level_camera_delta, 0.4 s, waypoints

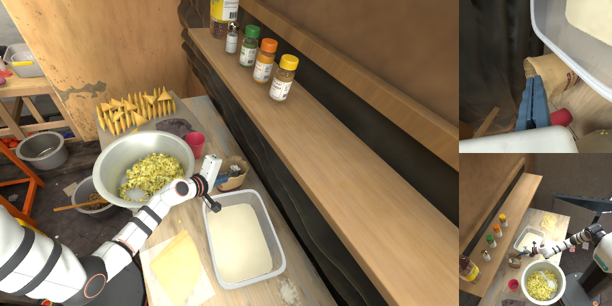R 57 628 414, 69 45 56, -23 88 -42, 0. Camera 775, 9 76 65, 99 -12 0

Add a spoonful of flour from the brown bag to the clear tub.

R496498491515500491499
